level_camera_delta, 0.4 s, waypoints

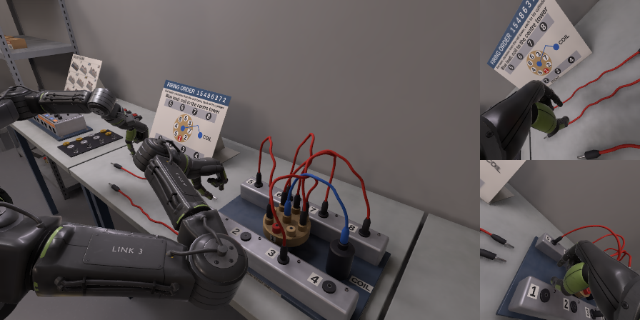R -78 464 632, 28 96 6, 70 -25 67, 13, tips 15 27 124, 15 67 125, 6 43 74, -10 40 66, -22 39 60. L -371 468 891, -16 99 2, -56 -7 -83, 12, tips 15 -28 125, 15 -67 125, 7 -43 74, -10 -40 66, -21 -39 59. Base. Camera 602, -1 50 86, 100 2 0

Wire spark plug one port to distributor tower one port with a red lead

R429553600451486478500t500500500i500499500m500500500r500500500l500500500 L383551585534505537499t500500500i500500500m499500500r500500500l500500499 B500500500
